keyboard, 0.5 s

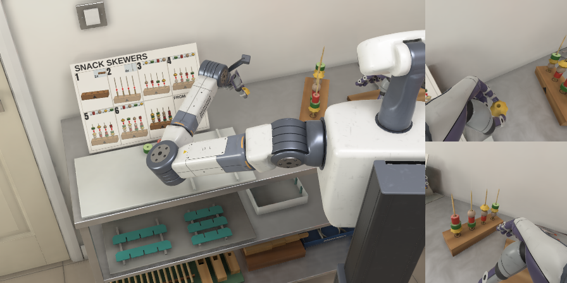R 497 1108 1365, -48 88 -2, -30 -14 94, 96, tips 15 -12 123, 21 106 124, 4 106 125, -13 107 122, -28 104 102. L 87 1102 1386, 50 86 6, 12 0 -99, 13, tips 15 -27 124, 15 -67 125, 6 -44 67, -10 -41 59, -22 -41 53. Base. Camera 1261, -1 69 72, 100 1 0

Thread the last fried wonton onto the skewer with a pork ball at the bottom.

L> d69 r34 w68 e14 x13
